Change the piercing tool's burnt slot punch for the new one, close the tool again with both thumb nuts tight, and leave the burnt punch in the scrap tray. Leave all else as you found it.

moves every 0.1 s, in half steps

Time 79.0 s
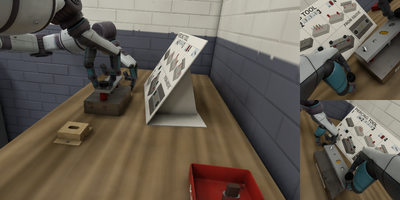C521 R466549414500600500588500547013t521535653i523581655m509555592e412493289 L477570474500600500406500534023t522472653i522412654m508445593e355542536

Rt503527491i505473490
R498498499500504500500m500500496
R500498500500528500500t502527491i504473490m500500496
R499498502500556500500m500500496
R499498502500568500500t504526491m500500496e504460556
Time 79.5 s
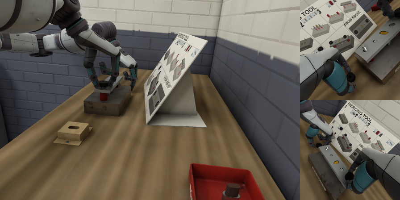C521 R466550415500600501596500528010t518536652i523579654m509554586e412491293 L477570474500600500406500534023t522472653i522412654m508445593e355542536

R500500500497570501500m500500496
R501498498497570501500
R499498497497570501500t509526492m500500496
R499500497498572499500e504478576
R498500499497572501500
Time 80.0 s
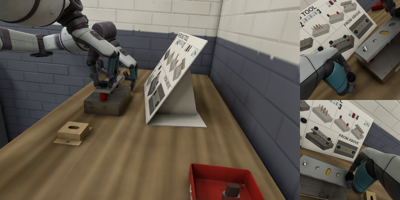C521 R466550414500600501593501464010t516536652i523578654m509554580e414484311 L477570474500600500406500534023t522472653i522412654m508445593e355542536

R497498501497570501500t511527491i504475491m500502498
R497500501497568501500e500488576
R498500499500480500500t514528491e498496480
hold
hold
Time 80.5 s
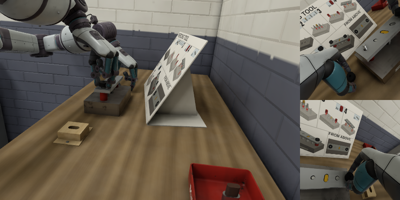C521 R466549414500600501586500448012t520535653i523579654m509556578e414484316 L477570474500600500406500535023t522472653i522412654m508445593e355542536

hold
hold
Rt505517496i502485496 Lt500497500i500502500
R502498501t501503500i500497500 Lt500494500i501505500
Rt501499500i500500499 Lt500491500i501508500
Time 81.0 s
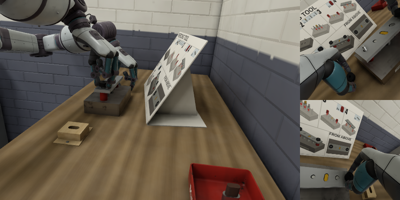C521 R466549414500600501586501449013t519534653i523579654m509556578e414484316 L477570474500600500406500534020t522470653i522413654m508445593e355542536

R501496503i500501500 Lt500489500i501510500
Rt501500499 Lt500501500i500499500
R500494500t501500500i500501500 Lt500497499i500503499m500500498
R500492500t501496500i500503500 Lt500491497i501509497m500501496
R500486500t501493500i499507500m500499506 Lt501488497i502512497
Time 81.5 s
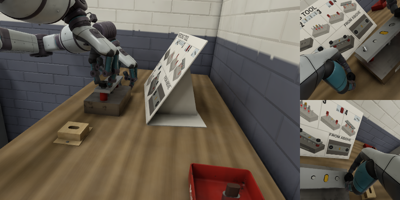C521 R466548414500600501586501448017t520532653i523582654m509556578e414483316 L477570474500600500406500534014t522466653i523418654m508445591e355542536

R500478500t502494500m500497509 L500498500m500500496
R499472495500498500500t501497500m499499510 L500494500t502487497i502513497m500500496
R495474476500488500500t501500500m499500508 L500484500m500500496
R492476454500478500500m500501506 L500472500m500500496
R488476433500472500500m500500503e481486406 L499446497500494500500m500500496
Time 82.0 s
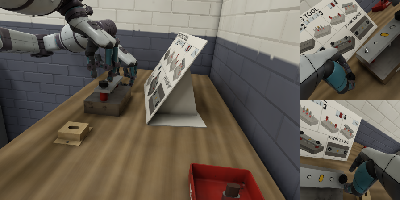C521 R465542410500600501590500456024t521527653i522588655m508554590e413481309 L477567474500600499406500534012t521465653i524419654m509446585e356542536

R487474423500468500500m500500502e475488393 L499420497502488501500
R486472420500464500500e470494390 L498402496502482501500m500500496
R487472423500464500500m500500501e467502390 L497398489500480500500
R487472423500466500500e463508393 L491412464500474500500
R487472423499466502500e460510398 L480432435502468501500m500499498
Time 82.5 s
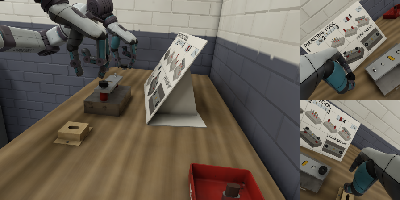C521 R462534389501600500599499486024t521527653i522588655m509554592e404480280 L476543471501600499402501518012t521465653i523419654m509446580e365537536

R489476424499466502500e459516404 L473464415502466501500
R489476428500468500500e456514412 L472488409502470501500
R490482441502474501500e460514426 L479514432501478503500
R495484458502480501500e470512448 L489528463499488502500
R498492480499490502500e486508476 L495522488
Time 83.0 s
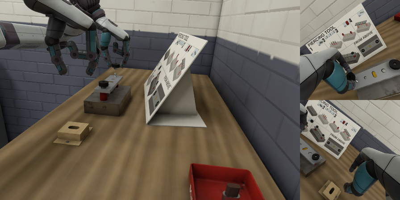C521 R459529372501600500599499513024t521527653i522588655m509554592e393483259 L470541453500600500400500495013t521465653i523419654m509445578e376531535

R500496496 L497508498t503486497i501511497
L500500500500500500500
hold
hold
R498500499
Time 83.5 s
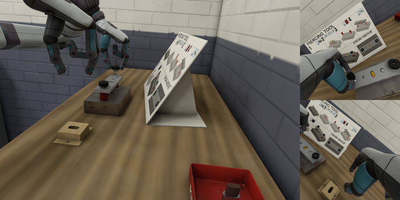C521 R459528371500600500599500514024t521527653i522588655m509554592e393483258 L470542452500600500400500494013t521465653i523419654m509445578e376531535

L500500500
L501500498
hold
hold
hold
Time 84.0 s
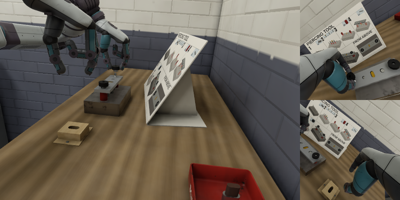C521 R459528371500600500599500514024t521527653i522588655m509554592e393483258 L470542452500600500400500494013t521465653i523419654m509445578e377531535

L497502501
L496504502
L496508502
L497508501
L500508500
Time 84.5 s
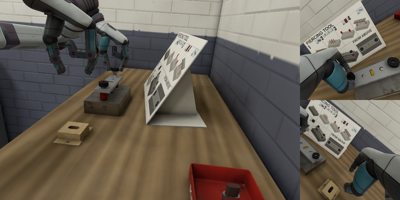C521 R459528371500600500599500514024t521527653i522588655m509554592e393483258 L469544452500600500400500494013t521465653i523419654m509445578e375531535

L500508500
L500510500
L500510500t504487497
L500510500
L500508500
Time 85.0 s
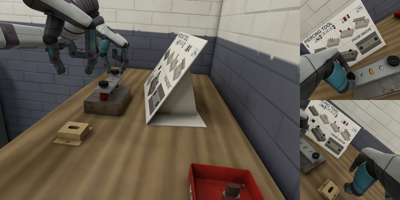C521 R459528371500600500599500514024t521527653i522588655m509554592e393483258 L469547452500600500400500494012t523464653i523418654m509445578e374532535

L500506500500520500500
L500504500500556500500e465512505
L500502500500574500500
L500502500498550499500
Lt501488497i502513497
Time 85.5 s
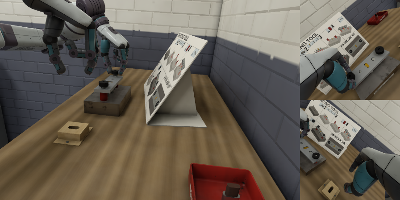C521 R459528371500600500599500514024t521527653i522588655m509554592e393483258 L470547452500600500406500534012t524464653i523418654m509445578e369534536

hold
hold
Lt500491498i501509498
L500500500t500498499i500503499
L503500499t500501500i500499500
L506500497502502501500
